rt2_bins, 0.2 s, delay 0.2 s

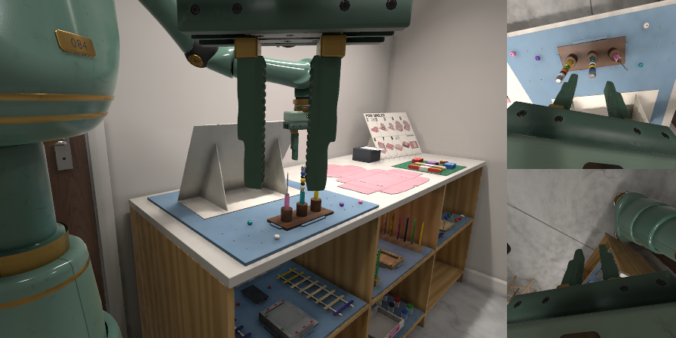R 417 -168 1102, 0 0 -100, -100 -8 0, 26. L 420 477 994, 0 1 -100, -89 -46 -1, 44. Base. Camera 430 -345 1142, -18 96 -23, 98 18 0

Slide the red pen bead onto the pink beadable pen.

0 128 128 128 128 128 128 196 124 137 157 129 128 125 159 128 128 128
